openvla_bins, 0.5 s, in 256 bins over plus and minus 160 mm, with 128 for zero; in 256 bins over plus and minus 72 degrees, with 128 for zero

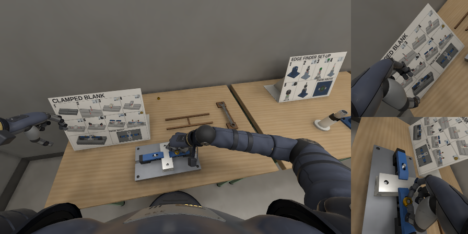R 8 170 621, 2 63 78, -94 -27 23, 4, tips 12 34 107, 21 62 109, 6 44 74, -9 41 67, -21 40 61. L -434 64 459, 0 59 81, -16 79 -58, 49, tips 15 -15 124, 24 -78 125, 6 -79 125, -10 -40 66, -21 -39 60. Base. Camera 680, 0 -59 -80

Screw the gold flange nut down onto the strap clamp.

128 128 128 128 128 128 24 129 121 130 126 137 131 128 128 128 128 128 128 128 128 128 128 128 128 128 128 128 130 128 128 128 128 128 128 128 128 128 128 128 128 128 128 128 128 128 128
